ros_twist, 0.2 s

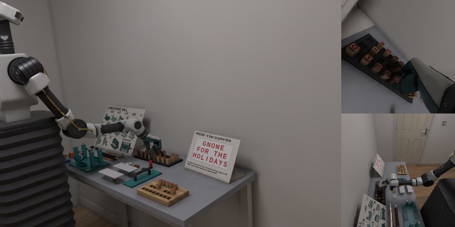R 572 -293 41, 1 -18 -98, 100 4 0, 6, tips 15 31 125, 16 61 126, 6 44 74, -10 40 66, -21 39 60. Base. Camera -437 -1559 595, 66 72 -20, 72 -68 -8

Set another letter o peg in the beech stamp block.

twist: {linear: {x: 0.000, y: 0.000, z: 0.000}, angular: {x: 0.00, y: 0.00, z: 0.00}}
gripper: {position: 0.000}
thumb: {thumb_x: 0.005, thumb_y: 0.066, thumb_z: -0.024}
index: {index_x: 0.012, index_y: -0.067, index_z: -0.027}
middle: {middle_x: 0.003, middle_y: 0.002, middle_z: -0.013}
ring: {ring_x: 0.000, ring_y: 0.000, ring_z: -0.015}
little: {little_x: 0.003, little_y: 0.000, little_z: -0.013}
cmd_vel: {linear: {x: 0.000, y: 0.000}, angular: {z: 0.00}}
